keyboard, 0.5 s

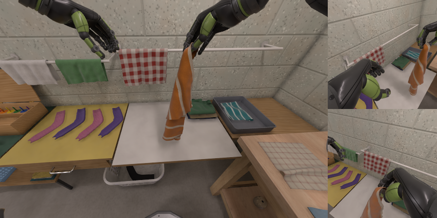R 77 82 377, -48 88 3, -18 -13 97, 0, tips 15 45 121, 22 56 125, 4 55 124, -12 52 122, -27 54 109. L -172 81 379, 43 90 -5, -32 10 -94, 49, tips 15 -15 125, 21 -79 125, 4 -79 126, -13 -79 121, -27 -82 110. Base. Head 0 40. Camera 599, 0 65 76, 100 0 0

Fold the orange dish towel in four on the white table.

-
